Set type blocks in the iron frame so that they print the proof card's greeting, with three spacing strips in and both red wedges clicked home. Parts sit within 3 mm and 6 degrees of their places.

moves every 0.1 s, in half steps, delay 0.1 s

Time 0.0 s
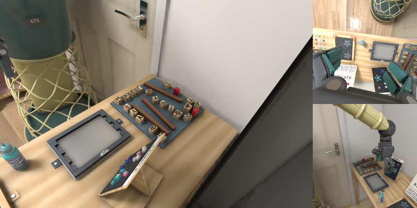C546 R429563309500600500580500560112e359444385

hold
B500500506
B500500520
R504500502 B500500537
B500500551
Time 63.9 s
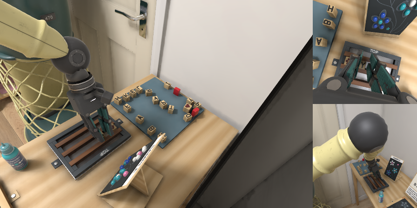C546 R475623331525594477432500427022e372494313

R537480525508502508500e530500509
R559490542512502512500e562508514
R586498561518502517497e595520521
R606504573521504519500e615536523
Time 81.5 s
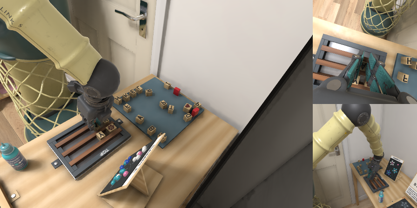C546 R465627343475594524568500573017e400482335

hold
R500500500500500500515
R500500500500500500505
hold
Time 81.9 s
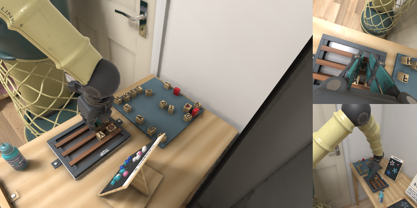C546 R465627343475594524568500573023e400482336

hold
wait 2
R500486500
R500472500e482486499
R506466502500496500500
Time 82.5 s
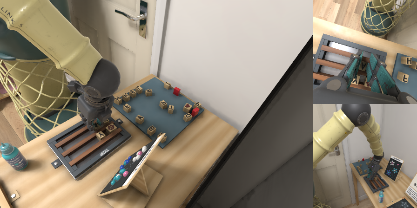C546 R465625343475594524568500573022e399481336

R520470507500490500505
R552482511500476500500
R586490514500460500500
R614496517500446500500
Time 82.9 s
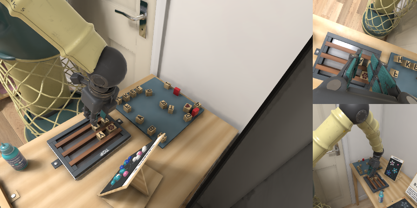C546 R471620344473594521561500579027e401481337

R631498522500436500500
R639500524498432500500e603560541
R641500526498432500500e599566543
R641500526500432498500
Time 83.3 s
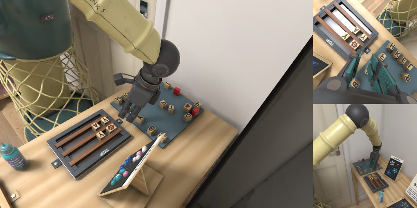C546 R498619349466594507520500598027e422491345

R641500524500434498500
R629502524498438498500
R613506523498442498500
R588508517500454498500
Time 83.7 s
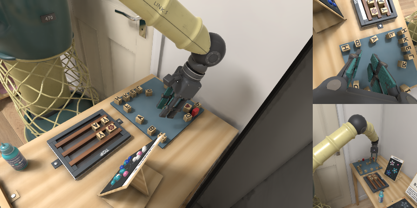C546 R527619354466594491472499596027e441506356

R562508508500466498500
R536506501498480498500
R518502501498490498500
R506500500
